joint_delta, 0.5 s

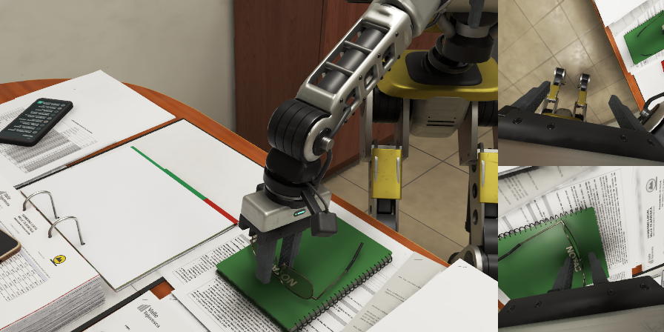R joints 107 -11 132 65 53 57 101, 567 -363 784, 8 -11 -99, 64 -75 14, 29. L joints 116 5 -74 86 -64 108 -91, 339 -40 1054, 0 0 -100, 0 -100 0, 110. Torso joints 273. Camera 1124 -361 1337, -82 -5 -57, -7 100 0

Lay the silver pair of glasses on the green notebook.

R505499498501499504500500
